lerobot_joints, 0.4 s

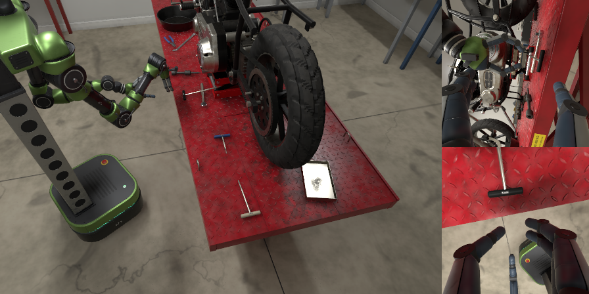R joints -11 20 104 20 -86 136, 619 -102 815, 17 -12 -98, -56 -83 0, 33, tips 0 -26 145, 12 24 147, -12 24 146. L joints -22 -15 113 15 -43 -18, 532 -16 809, 82 -56 10, 8 -6 -99, 126, tips 0 75 146, 12 -73 147, -12 -74 146. Torso joints 478. Base. Camera -135 -1323 1906, 46 47 -76, 73 -68 2
{"right_j1.pos": -11.0, "right_j2.pos": 19.5, "right_j3.pos": 103.6, "right_j4.pos": 19.7, "right_j5.pos": -86.2, "right_j6.pos": 136.2, "right_grip.pos": 26, "right_thumb_x.pos": 0.0, "right_thumb_y.pos": -25.6, "right_thumb_z.pos": 145.4, "right_index_x.pos": 11.5, "right_index_y.pos": 24.5, "right_index_z.pos": 146.7, "right_middle_x.pos": -11.5, "right_middle_y.pos": 24.5, "right_middle_z.pos": 146.3, "left_j1.pos": -21.9, "left_j2.pos": -15.2, "left_j3.pos": 113.0, "left_j4.pos": 15.3, "left_j5.pos": -43.5, "left_j6.pos": -17.9, "left_grip.pos": 100, "left_thumb_x.pos": 0.0, "left_thumb_y.pos": 74.8, "left_thumb_z.pos": 145.6, "left_index_x.pos": 11.5, "left_index_y.pos": -73.4, "left_index_z.pos": 146.8, "left_middle_x.pos": -11.5, "left_middle_y.pos": -74.0, "left_middle_z.pos": 146.3, "t1.pos": 477.9, "forward.pos": 0.0, "left.pos": 0.0, "turn_left.pos": 0.0}

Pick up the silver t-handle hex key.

{"right_j1.pos": -10.9, "right_j2.pos": 19.4, "right_j3.pos": 103.8, "right_j4.pos": 19.8, "right_j5.pos": -86.2, "right_j6.pos": 136.1, "right_grip.pos": 26, "right_thumb_x.pos": 0.0, "right_thumb_y.pos": -26.0, "right_thumb_z.pos": 145.6, "right_index_x.pos": 11.5, "right_index_y.pos": 24.8, "right_index_z.pos": 146.6, "right_middle_x.pos": -11.5, "right_middle_y.pos": 24.8, "right_middle_z.pos": 146.4, "left_j1.pos": -22.1, "left_j2.pos": -15.3, "left_j3.pos": 113.0, "left_j4.pos": 15.0, "left_j5.pos": -43.3, "left_j6.pos": -17.8, "left_grip.pos": 100, "left_thumb_x.pos": 0.0, "left_thumb_y.pos": 74.8, "left_thumb_z.pos": 145.5, "left_index_x.pos": 11.5, "left_index_y.pos": -73.3, "left_index_z.pos": 146.5, "left_middle_x.pos": -11.5, "left_middle_y.pos": -74.3, "left_middle_z.pos": 146.4, "t1.pos": 477.9, "forward.pos": -0.5, "left.pos": -5.6, "turn_left.pos": 1.0}
